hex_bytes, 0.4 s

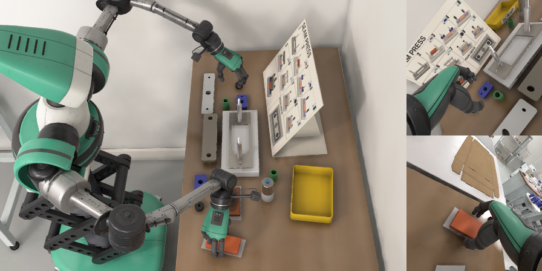R -64 1405 687, 0 100 0, -29 0 -96, 68, tips 15 5 124, 24 88 125, 6 88 125, -10 40 66, -22 40 60. L -11 1305 1280, 0 100 0, -91 0 42, 56, tips 15 -11 124, 24 -83 126, 7 -82 126, -10 -41 66, -21 -39 59. Base. Camera 2227, -7 78 62, 100 9 0

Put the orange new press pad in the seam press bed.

7FF8098108008008006EC80087780080078E80080078E800800800800800800800800800800800800800698800800800800800800800800800800800800800800800800800800
